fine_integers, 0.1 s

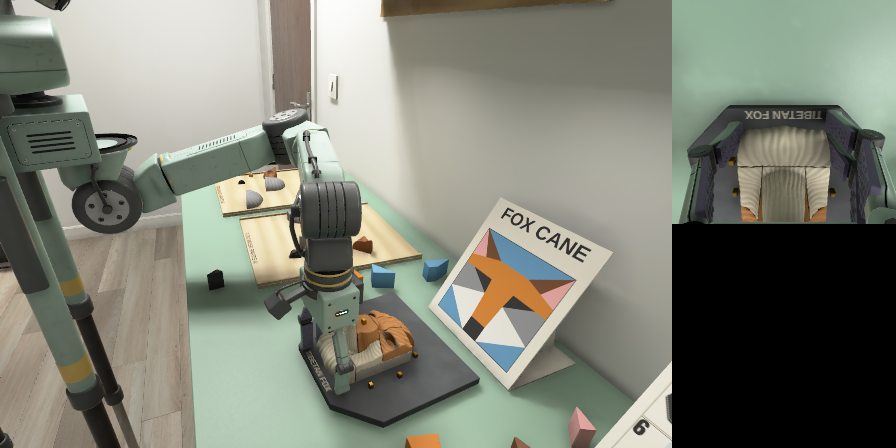R 437 -439 879, 0 -1 -100, 14 99 -1, 86. Base. Camera 216 -781 1311, 50 74 -45, 83 -55 2
43690,-43888,87908,-2179,-31320,82,8631,0,0,0

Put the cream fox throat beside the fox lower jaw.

43770,-43770,87908,-2174,-31321,95,10048,7,20,3
